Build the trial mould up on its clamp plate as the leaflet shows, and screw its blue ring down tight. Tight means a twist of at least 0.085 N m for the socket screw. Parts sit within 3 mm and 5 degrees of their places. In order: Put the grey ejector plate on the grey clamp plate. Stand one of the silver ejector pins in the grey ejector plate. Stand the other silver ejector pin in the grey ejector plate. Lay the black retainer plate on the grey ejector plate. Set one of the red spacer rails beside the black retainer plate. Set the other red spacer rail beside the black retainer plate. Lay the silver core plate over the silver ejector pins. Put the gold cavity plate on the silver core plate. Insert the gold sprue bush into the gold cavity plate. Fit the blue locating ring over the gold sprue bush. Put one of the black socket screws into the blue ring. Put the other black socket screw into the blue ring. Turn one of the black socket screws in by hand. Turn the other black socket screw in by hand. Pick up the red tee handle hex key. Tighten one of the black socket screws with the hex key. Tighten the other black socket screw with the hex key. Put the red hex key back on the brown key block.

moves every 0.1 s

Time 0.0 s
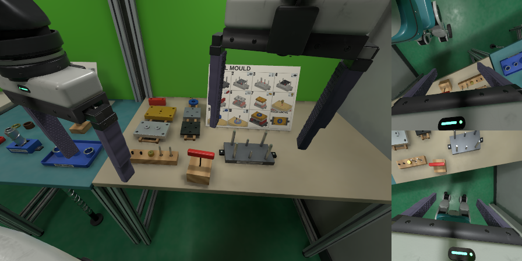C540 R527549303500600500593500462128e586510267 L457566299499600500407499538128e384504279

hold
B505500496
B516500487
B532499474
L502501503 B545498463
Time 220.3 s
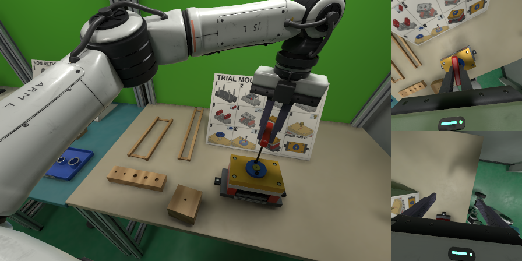C540 R620578294500600500478500402128e630526221 L548579331501600500592499460017e476520316

L500501500500446500500e500492497
L500501499500447500500
L500500500500447500500
L500500500500446500500
L500500500500446500500
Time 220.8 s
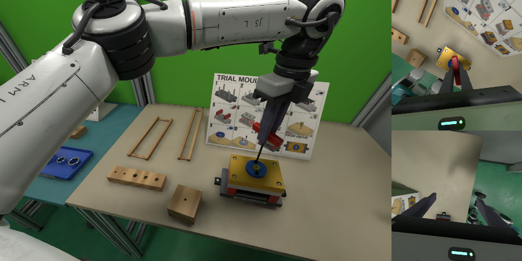C540 R620578294499600500478500402128e629526221 L548579330500600501582499557017e476516314

L500500500500448500500
L500499500499458500500
L499500500500470500500
L499500500500483500500
hold
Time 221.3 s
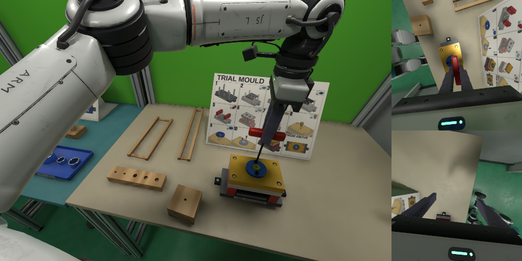C540 R620578294499600500478500402128e629526221 L548579330500600501528499596017e475514313

L500499500
hold
hold
L499500500
L499501500
L499503500
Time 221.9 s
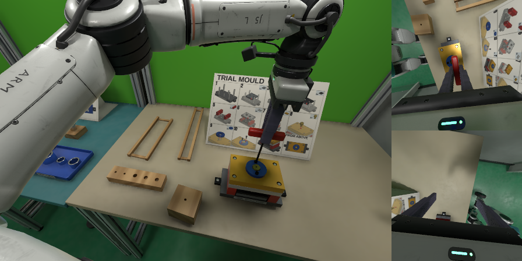C540 R620578294499600500478500402128e629526221 L548579330500600501527499596017e475514314

L499505500
L500504500
hold
hold
L500502500500510500500
L500503500500521500500
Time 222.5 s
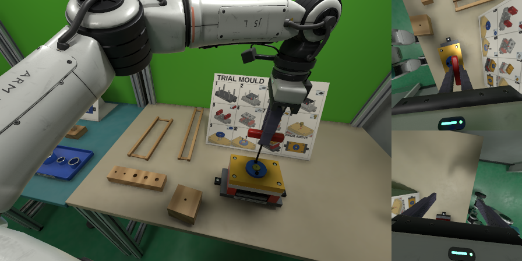C540 R620578294500600500478500402128e630526221 L548580330499600501533499594017e475515314

L500503500500530500500
L500503500499538500500
L500503500499546500500
L500504500500552500500
L500504499500555500500
